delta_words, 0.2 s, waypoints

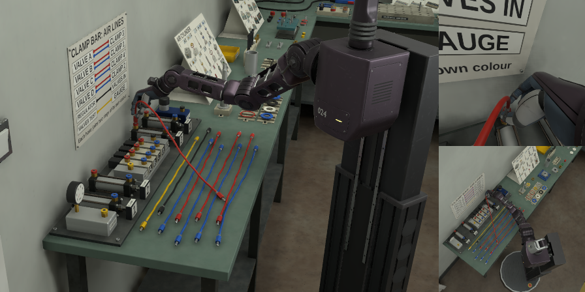R -259 816 1867, -40 86 -30, -60 0 80, 8, tips 12 24 104, 13 54 105, 5 37 61, -8 34 54, -18 33 50. Base. Camera 924, 1 45 89, 100 -3 0

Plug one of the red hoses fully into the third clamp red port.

R up 4 near 1 close 7t500505500i500496500m499500501r500500501l500501500 B500500500
